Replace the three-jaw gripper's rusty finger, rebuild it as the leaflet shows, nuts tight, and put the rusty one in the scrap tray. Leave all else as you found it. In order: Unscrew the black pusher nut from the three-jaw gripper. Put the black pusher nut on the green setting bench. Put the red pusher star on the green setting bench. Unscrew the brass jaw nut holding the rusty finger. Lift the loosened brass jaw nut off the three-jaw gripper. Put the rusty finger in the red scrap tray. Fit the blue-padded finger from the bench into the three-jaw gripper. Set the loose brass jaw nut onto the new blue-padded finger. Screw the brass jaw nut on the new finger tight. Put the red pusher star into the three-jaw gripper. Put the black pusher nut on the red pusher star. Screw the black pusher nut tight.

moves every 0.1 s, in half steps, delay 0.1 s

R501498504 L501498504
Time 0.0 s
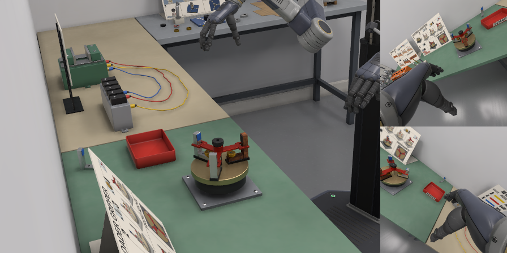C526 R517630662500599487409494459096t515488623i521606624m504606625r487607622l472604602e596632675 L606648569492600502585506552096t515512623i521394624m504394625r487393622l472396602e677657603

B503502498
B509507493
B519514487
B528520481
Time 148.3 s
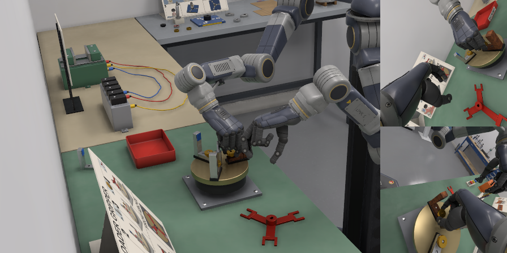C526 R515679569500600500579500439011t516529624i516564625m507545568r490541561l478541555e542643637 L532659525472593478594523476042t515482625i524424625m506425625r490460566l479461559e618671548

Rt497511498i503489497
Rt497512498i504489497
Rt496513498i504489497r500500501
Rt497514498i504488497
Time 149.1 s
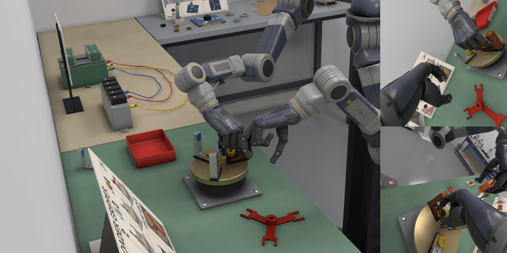C526 R515679569500600500579500439003t504533625i527559625m507545569r490541562l478541556e542643637 L532659525472593478594523476042t515482625i524424625m506425625r490460566l479461559e618671548

Rt496499500i504502500
Rt496498500i504503500
Rt500496500i501505500
Rt506493500i494507500
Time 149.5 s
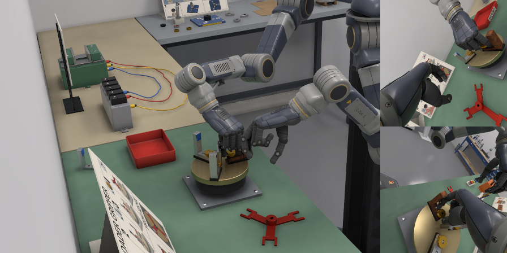C526 R515679569500600500579500439004t500533625i530560626m506545570r490541562l478541556e542643637 L532659525472594478594523476042t515482625i524424625m506425625r490460566l479461559e618671548

Rt512492500i488508500
Rt514494499i487505499
Rt510500499i492500499
Rt505506499i497493499
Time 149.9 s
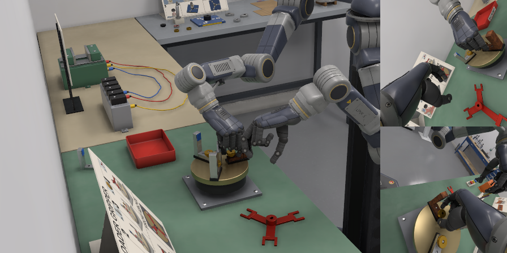C526 R515679569500600500579500439015t511526625i519568625m506545570r490541562l478541556e542643637 L532659525472593478594523476042t515482625i524424625m506425625r490460566l479461559e618671548

Rt502512498i500488498
Rt499512498i501488498
Rt498511498
Rt498511497i503489497
Rt497512497
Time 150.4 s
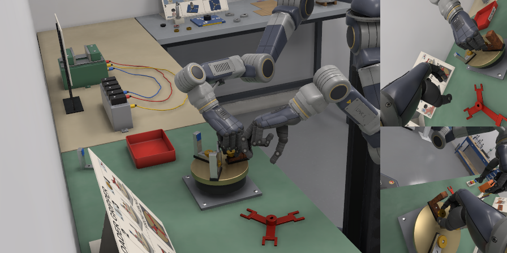C526 R515679569500600500579500439010t514529625i516563625m507545570r490541562l478541556e542643637 L532659525472593478594523476042t515482625i524424625m506425625r490460566l479461559e618671548

Rt497513497i504489497
Rt496513498i504488497
Rt497514498i504488497
Rt499514498i503487497
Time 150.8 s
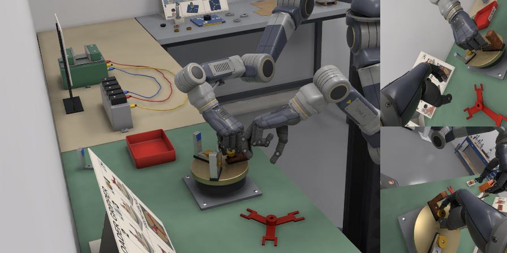C526 R515679569500600500579500439008t508531625i522562625m507545570r490541562l478541556e542643637 L532659525472593478594523476042t515482625i524424625m506425625r490460566l479461559e618671548

Rt500514498
Rt497503500i503497500
Rt496501500i503500500
Rt496498500i505502500
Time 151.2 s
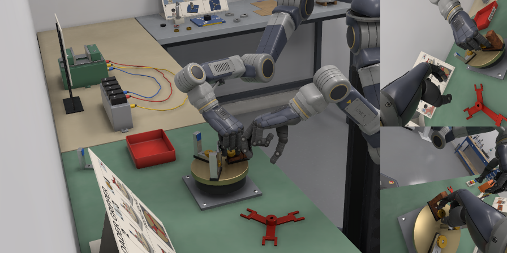C526 R515679569500600500579500439003t501534625i528559626m507545570r490541562l478541556e542643637 L532659525472593478594523476042t515482625i524424625m506425625r490460566l479461559e618671548

Rt498497500i502503500
Rt504494500i497506500
Rt510492500i490508500
Rt514493500i487507500
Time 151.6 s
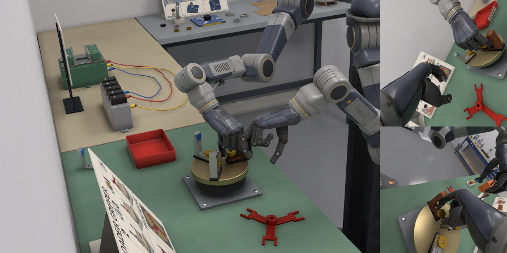C526 R515679569500600500579500439006t500532625i529561626m507545570r490541562l478541556e542643637 L532659525472594478594523476042t515482625i524424625m506425625r490460566l479461559e618671548

Rt511497499i489502499
Rt507503499i495496499
Rt503510498i499490498
Rt502513498i501488498
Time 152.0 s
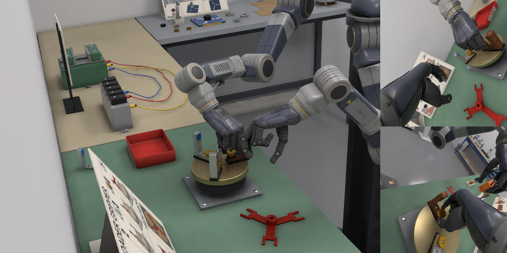C526 R515679569500600500579500439013t515527624i516565625m507545570r490541562l478541556e542643637 L532659525472593478594523476042t515482625i524424625m506425625r490460566l479461559e618671548

Rt498511498i501489498
Rt498511498i502489498
Rt497511497i503489497
Rt497512498i504489497
Rt497513498i505489497
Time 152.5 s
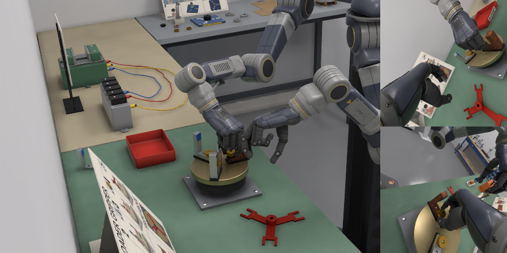C526 R515679569500600500579500439010t513529625i517563626m507545570r490541562l478541556e542643637 L532659525472593478594523476042t515482625i524424625m506425625r490460566l479461559e618671548

Rt497514498i504488497
Rt498515498i503488497
Ri501488497
Rt502514498i500488497
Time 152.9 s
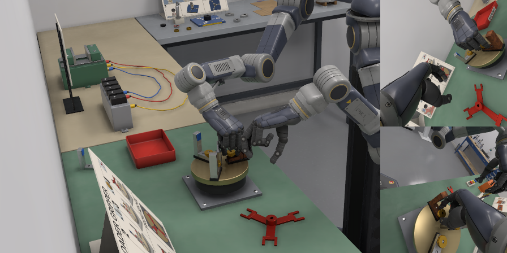C526 R515679569500600500579500439006t505532625i524560626m507545570r490541562l478541556e542643637 L532659525472593478594523476042t515482625i524424625m506425625r490460566l479461559e618671548

Rt497502500i503499500
Rt495499500i504502500
Rt496498500i503503500
Rt501495500i499506500
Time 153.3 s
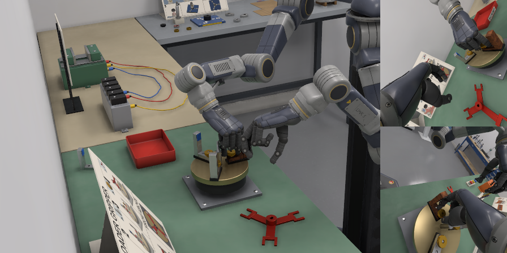C526 R515679569500600500579500439003t500534625i529558626m507545570r490541562l478541556e542643637 L532659525472593478594523476042t515482625i524424625m506425625r490460566l479461559e618671548

Rt508493500i493508500
Rt513492500i488508500
Rt513494499i488505499
Rt508500499i492498499
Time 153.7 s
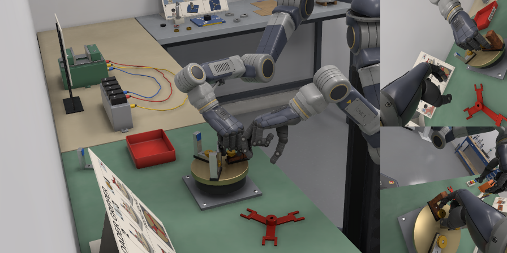C526 R515679569500600500579500439013t507528625i523567626m507545570r490541562l478541556e542643637 L532659525472593478594523476042t515482625i524424625m506425625r490460566l479461559e618671548

Rt504508498i497491498
Rt502513498i501487498
Rt499512498i502488498
hold
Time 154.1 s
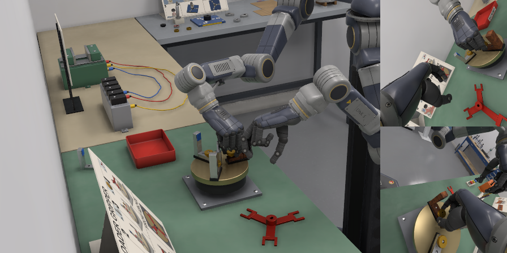C526 R515679569500600500579500439011t515528624i515564625m507545570r490541562l478541556e542643637 L532659525472593478594523476042t515482625i524424625m506425625r490460566l479461559e618671548

Rt498511497i503489497
Rt498512497
Rt497513498i504489497
Rt497514498i504488497
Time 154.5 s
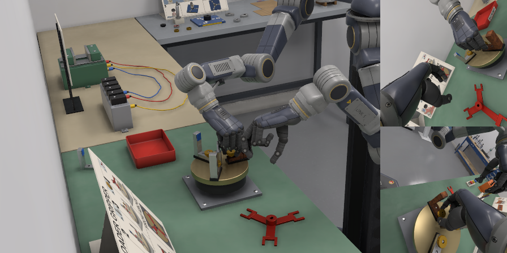C526 R515679569500600500579500439010t512529624i518563625m507545570r490541562l478541556e542643637 L532659525472593478594523476042t515482625i524424625m506425625r490460566l479461559e618671548

Rt497514498i504488497
Rt499514498i503487497
Rt501514498
Rt497503500i503498500
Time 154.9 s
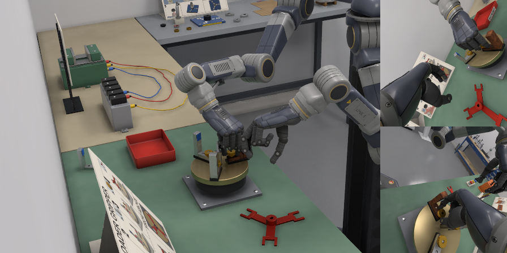C526 R515679569500600500579500439005t505533625i525560625m507545570r490541562l478541556e542643637 L532659525472593478594523476042t515482625i524424625m506425625r490460566l479461559e618671548

Rt496500500i503501500
Rt496498500i504503500
Rt499497500i501504500
Rt505494500i495507500
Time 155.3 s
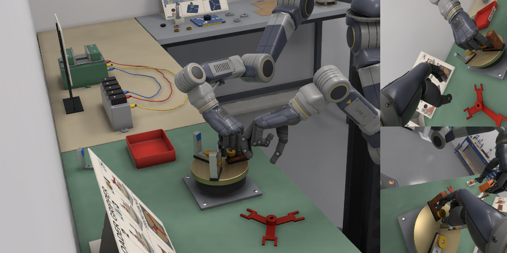C526 R515679569500600500579500439003t500533625i530559625m507545570r490541562l478541556e542643637 L532659525472594478594523476042t515482625i524424625m506425625r490460566l479461559e618671548

Rt511492500i489508500
Rt514493500i487506500
Rt511498499i491501499
Rt506505499i496494499
